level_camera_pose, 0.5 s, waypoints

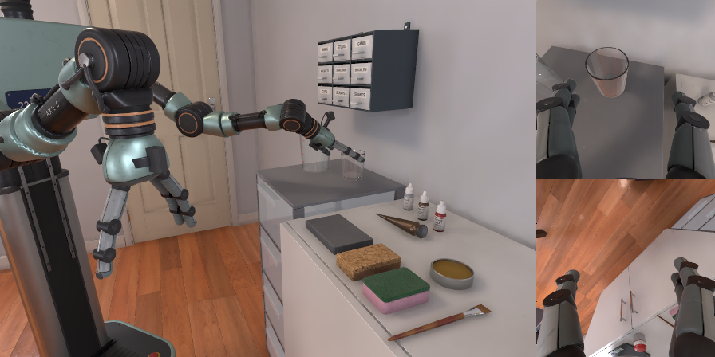R -175 215 411, 0 100 0, 45 0 89, 126, tips 0 -75 146, 12 74 147, -12 74 147. L 229 263 1024, 70 60 38, 48 0 -88, 126, tips 0 75 145, 12 -74 146, -12 -74 147. Camera 1248, -1 31 95, 100 5 0
R456554353500600500545500589126t500500500i500500500m500500500 L557566506570560538548500412126t500500500i500500500m500500500

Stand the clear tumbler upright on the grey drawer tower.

R456570353 Lt500500501
